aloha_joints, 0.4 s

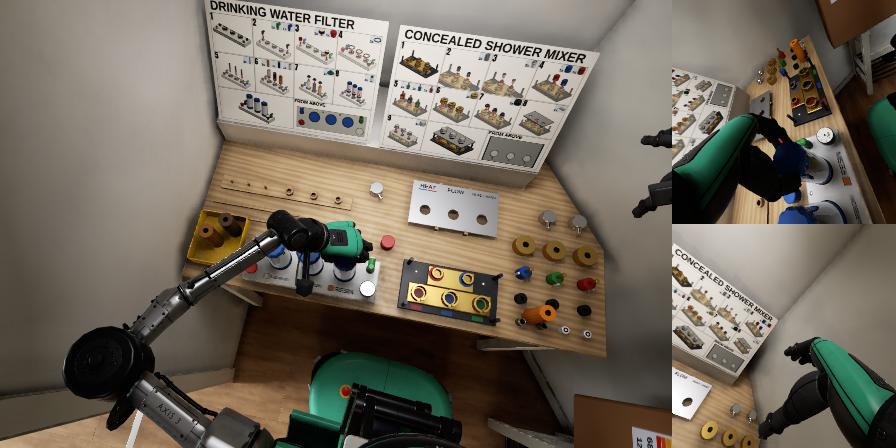R joints -31 138 48 94 94 -53 48, 584 -207 466, 21 0 -98, 98 0 21, 96, tips 15 -12 123, 21 106 124, 4 106 125, -13 107 122, -28 104 102. L joints 106 79 -114 116 111 -49 -43, 406 233 177, 0 1 -100, -37 93 1, 47, tips 16 -16 124, 25 -78 125, 6 -78 125, -10 -41 58, -21 -40 53. Torso joints 329. Base. Camera 204 191 1023, 30 9 -95, 25 -97 -1
[1.848, 1.374, -1.996, 2.023, 1.944, -0.856, -0.747, 0.49, 0.016, -0.016, 0.124, 0.025, -0.078, 0.125, 0.006, -0.078, 0.125, -0.010, -0.041, 0.058, -0.021, -0.040, 0.053, -0.534, 2.404, 0.844, 1.646, 1.640, -0.933, 0.845, 1.00, 0.015, -0.012, 0.123, 0.021, 0.106, 0.124, 0.004, 0.106, 0.125, -0.013, 0.107, 0.122, -0.028, 0.104, 0.102, 0.329, 0.000, 0.000, 0.000]

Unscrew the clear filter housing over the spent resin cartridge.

[1.845, 1.470, -2.007, 2.270, 1.218, -0.788, 0.392, 0.33, 0.019, -0.057, 0.110, 0.021, -0.057, 0.121, 0.006, -0.059, 0.119, -0.011, -0.042, 0.057, -0.022, -0.042, 0.051, -0.536, 2.405, 0.844, 1.643, 1.640, -0.933, 0.844, 1.00, 0.015, -0.012, 0.123, 0.021, 0.106, 0.124, 0.004, 0.106, 0.125, -0.013, 0.107, 0.122, -0.028, 0.104, 0.102, 0.329, 0.000, 0.000, 0.000]
